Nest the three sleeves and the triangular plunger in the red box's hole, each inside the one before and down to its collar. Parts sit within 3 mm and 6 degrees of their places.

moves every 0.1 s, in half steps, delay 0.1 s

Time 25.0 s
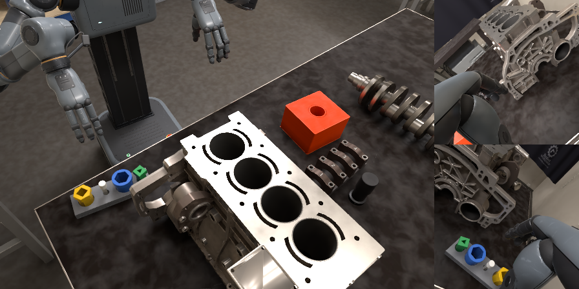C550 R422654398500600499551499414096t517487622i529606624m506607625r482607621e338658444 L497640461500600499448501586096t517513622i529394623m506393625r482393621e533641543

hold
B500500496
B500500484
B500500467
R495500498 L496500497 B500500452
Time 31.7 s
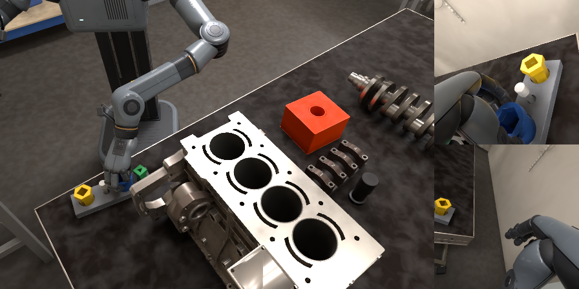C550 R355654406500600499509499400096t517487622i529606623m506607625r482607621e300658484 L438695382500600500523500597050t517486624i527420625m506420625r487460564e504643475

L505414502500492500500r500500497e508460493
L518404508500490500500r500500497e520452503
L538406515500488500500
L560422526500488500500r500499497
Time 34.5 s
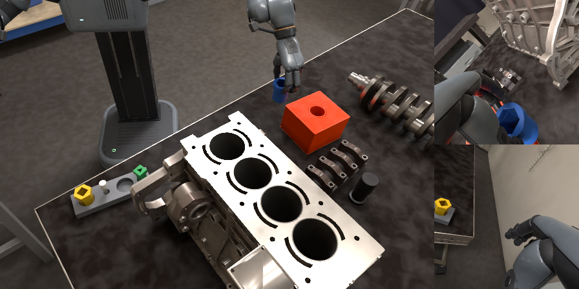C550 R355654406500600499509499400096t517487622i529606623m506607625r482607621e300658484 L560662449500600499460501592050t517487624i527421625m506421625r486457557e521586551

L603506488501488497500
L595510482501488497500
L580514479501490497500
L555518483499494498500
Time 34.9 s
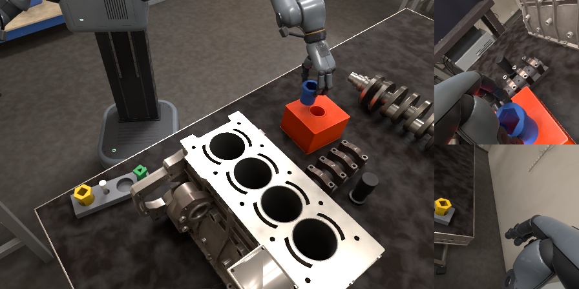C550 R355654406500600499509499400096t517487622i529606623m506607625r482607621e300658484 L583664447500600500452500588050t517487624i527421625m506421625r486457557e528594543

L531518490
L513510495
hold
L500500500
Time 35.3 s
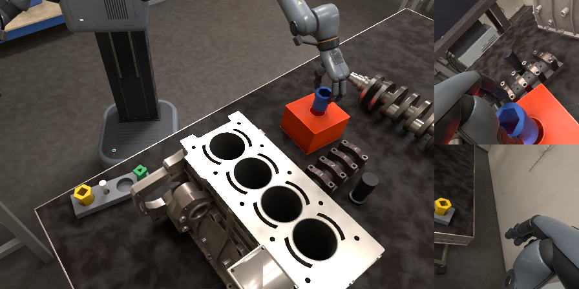C550 R355654406500600499509499400096t517487622i529606623m506607625r482607621e300658484 L592667444500600499450500586050t517487624i527421625m506421625r486457557e531599537

hold
hold
L497504499
L497508499498500501500
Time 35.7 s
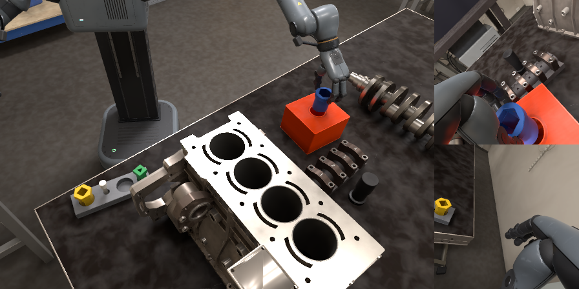C550 R355654406500600499509499400096t517487622i529606623m506607625r482607621e300658484 L592668444500600499450501586050t517487624i527421625m506421625r486457557e531599537

L496510500497498502500
L497508499
L499508498
L500508500
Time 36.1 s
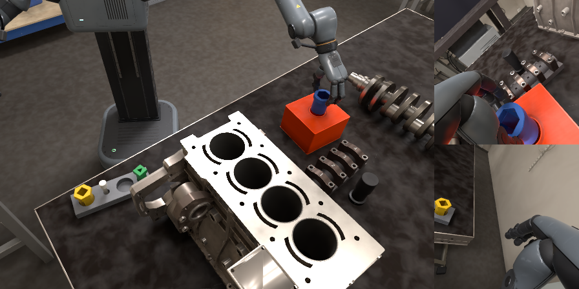C550 R355654406500600499509499400096t517487622i529606623m506607625r482607621e300658484 L591670444499600498449502586050t517487624i527421625m506421625r486457557e531599537

L500508500
L498508501
L498508501
L500506500
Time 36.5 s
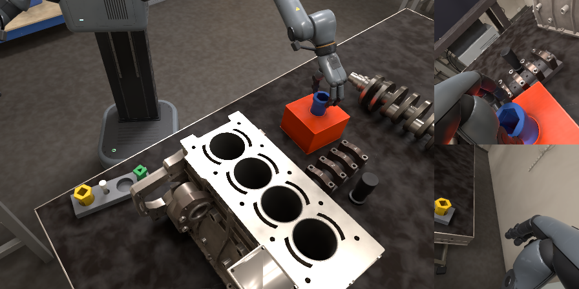C550 R355654406500600499509499400096t517487622i529606623m506607625r482607621e300658484 L591672444499600498449502586050t517487624i527421625m506421625r486457557e531600537

hold
hold
hold
L498514501
L498530501t504473495
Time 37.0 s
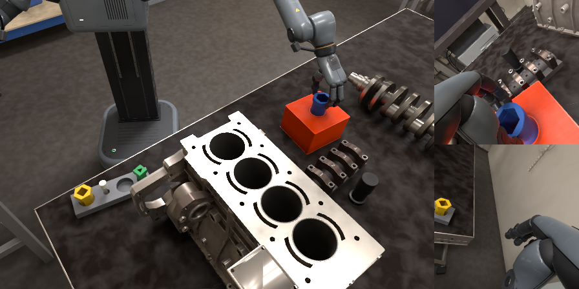C550 R355654406500600499509499400096t517487622i529606623m506607625r482607621e300658484 L591672444499600498449502586050t517487624i527421625m506421625r486457557e531600537

L500538500
L500536500
L500530500
L498522501
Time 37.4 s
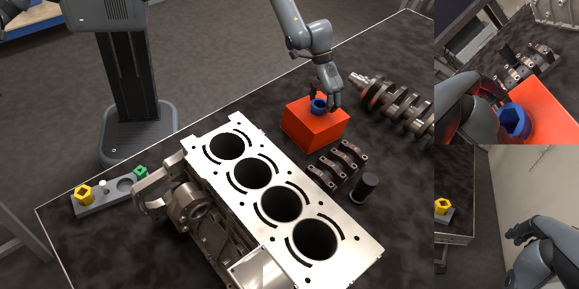C550 R355654406500600499509499400096t517487622i529606623m506607625r482607621e300658484 L591680444499600498449502586050t518487624i527421625m506421625r486457557e532602535

L498514501
L500510500
hold
hold
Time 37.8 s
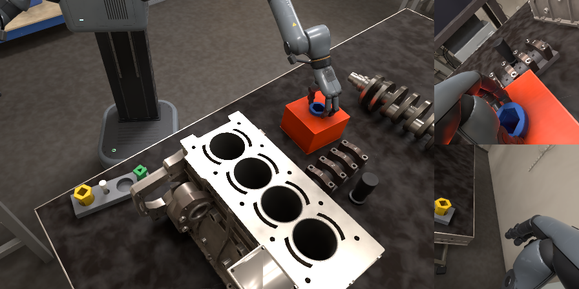C550 R355654406500600499509499400096t517487622i529606623m506607625r482607621e300658484 L591684444500600498449502586050t518487624i526421625m506421625r486457557e532603534

hold
L498504501t500486498i499508499m500507498
Lt500499500i500500501m500501500
Lt500501500i500499500m500499500
Lt500501500i500498500m500498500
L500504500t500502500i500498500m500498500
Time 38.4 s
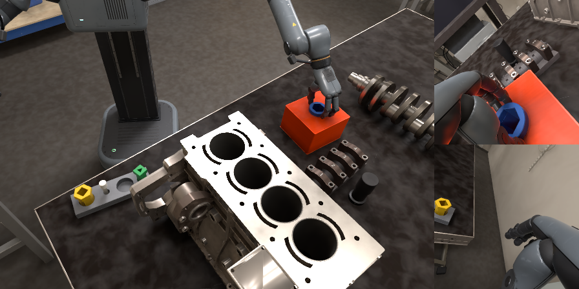C550 R355654406500600499509499400096t517487622i529606623m506607625r482607621e300658484 L591683444500600498449502586053t518489624i527419625m506420625r486457557e532603534

L498500501t501503500i500498500m500497500
L492480502t500508500i501492500m500491500r500502504
L480462504i501491500m500491500r500502506
L449462510t499504500i500495500r500502507
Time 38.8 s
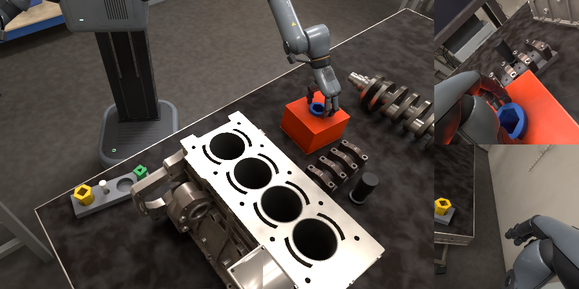C550 R355654406500600499509499400096t517487622i529606623m506607625r482607621e300658484 L590682444499600498449501586060t518492624i527416625m506415625r486457557e532602535

L417474516m500499500r500501505
L401486516t499499500r500501504
L397492509499498503500m500502500
L395496501e481474527
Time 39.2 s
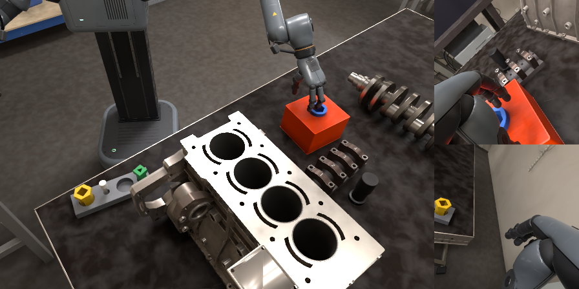C550 R355654406500600499509499400096t517487622i529606623m506607625r482607621e300657484 L575676447500600498449502586069t517496624i527410625m506410625r487460565e527593543

L393496493r500500501e487486521
L396496487500498500500
L396498482
L396498473
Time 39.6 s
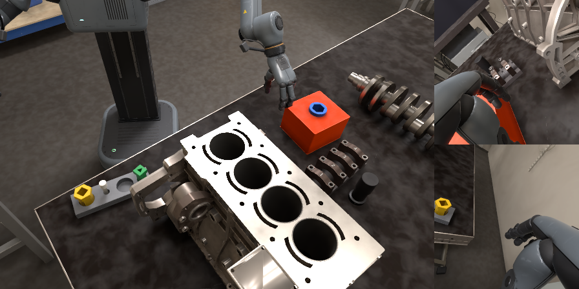C550 R355654406500600499509499400096t517487622i529606623m506607625r482607621e300658484 L551675446500600498447502585068t517495624i527411625m506411625r487460566e524588548

L399500467501498502500
L403500462
L405500457
L406500454500498500500
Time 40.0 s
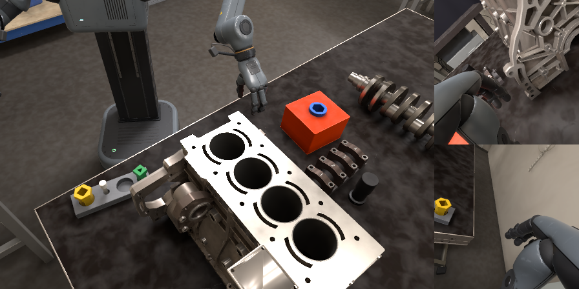C550 R355654406500600499509499400096t517487622i529606623m506607625r482607621e300658484 L529675439500600499446501584068t517495624i527411625m506411625r487460567e527592544

L406502450
L408502446
L410502445
L412502444500498500500e508570411
